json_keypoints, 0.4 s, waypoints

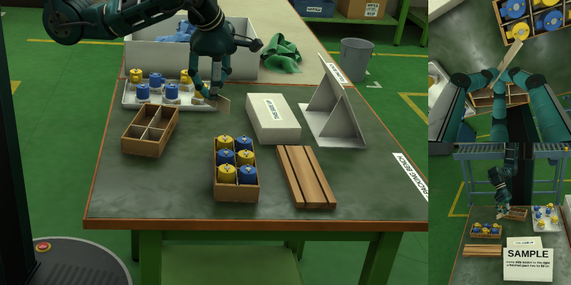R 449 18 139, 1 1 -100, -63 -78 -1, 0, tips 0 -10 152, 6 4 152, -6 4 152. Base. Camera 570 -986 586, -9 87 -49, 99 14 7
{"arm": {"points": [447.1, 17.0, 259.4, 454.8, 25.7, 139.6, 442.2, 10.1, 139.3], "thumb": [0.0, -9.9, 152.5], "index": [6.3, 3.7, 151.8], "middle": [-6.1, 3.5, 151.7]}, "base": [0.0, 0.0, 0.000]}

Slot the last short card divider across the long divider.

{"arm": {"points": [334.4, 55.3, 238.1, 337.4, 67.4, 118.3, 332.8, 45.9, 118.0], "thumb": [0.0, 7.1, 142.6], "index": [-4.6, -10.3, 142.6], "middle": [6.9, -10.5, 140.7]}}
